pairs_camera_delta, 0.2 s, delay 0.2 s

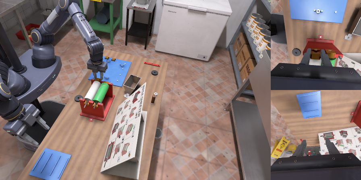R -372 175 692, 33 72 61, 27 -69 67, 61. L -233 -80 1118, -8 68 73, 97 23 -10, 31. Base. Camera 933, 8 -67 -73

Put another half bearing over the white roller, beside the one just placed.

R: position x=+0 y=+0 z=+0 | L: position x=+0 y=+3 z=+3 grip=-6
